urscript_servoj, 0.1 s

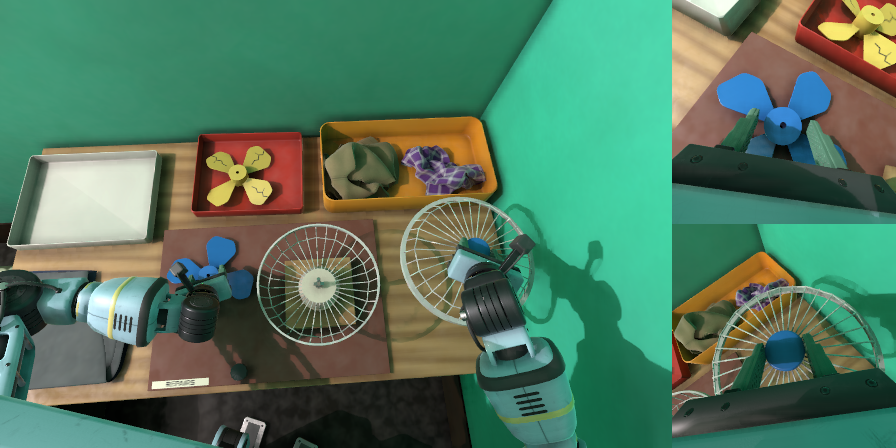R joints 96 44 -61 94 -133 76 47, 680 -287 1048, 70 -3 -72, -5 -100 0, 50. L joints 88 45 -95 119 -151 99 118, 478 265 831, 48 41 -77, 65 -76 -1, 65. Torso joints 437. Base. Camera 375 -83 1729, 35 10 -93, 34 -94 3
servoj([1.6830, 0.7762, -1.0683, 1.6348, -2.3234, 1.3268, 0.8116]) # right
rq_move(140) # right
servoj([1.5427, 0.7808, -1.6590, 2.0755, -2.6395, 1.7253, 2.0655]) # left
rq_move(104) # left
set_torso([0.437])
set_base([0.000, 0.000, 0.0000])

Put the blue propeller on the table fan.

servoj([1.6833, 0.7772, -1.0676, 1.6369, -2.3238, 1.3273, 0.8124]) # right
rq_move(165) # right
servoj([1.5368, 0.7817, -1.6610, 2.0652, -2.6467, 1.7127, 2.0631]) # left
